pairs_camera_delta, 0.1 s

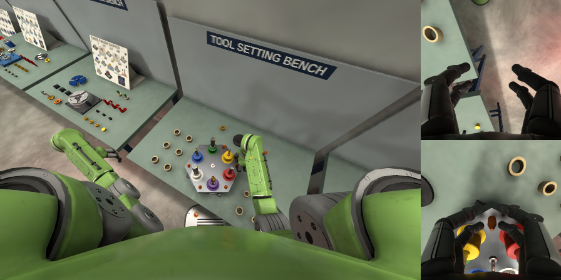R 172 140 805, 0 49 87, 0 87 -49, 25, tips 18 -23 146, 18 18 145, -18 21 146, -18 -21 145. L -535 127 745, 0 50 87, -71 61 -35, 71, tips 18 43 146, 18 -43 147, -18 -43 147, -18 43 147. Base. Head 0 60. Camera 871, 0 -50 -87

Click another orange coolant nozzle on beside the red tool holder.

R: position x=+16 y=-6 z=-3 rotation rx=-0.1 ry=+0.0 rz=+0.1 grip=+20 thumb thumb_x=+0 thumb_y=-8 thumb_z=+1 index index_x=+0 index_y=+12 index_z=+2 middle middle_x=+0 middle_y=+11 middle_z=+1 ring ring_x=+0 ring_y=-10 ring_z=+1 | L: position x=+0 y=+0 z=+0 rotation rx=+0.0 ry=-0.1 rz=+0.0 grip=+1 index index_x=+0 index_y=+0 index_z=+0 middle middle_x=+0 middle_y=+0 middle_z=+0 ring ring_x=+0 ring_y=+0 ring_z=+0 | base forward=+0 left=+0 turn_left=+0.0
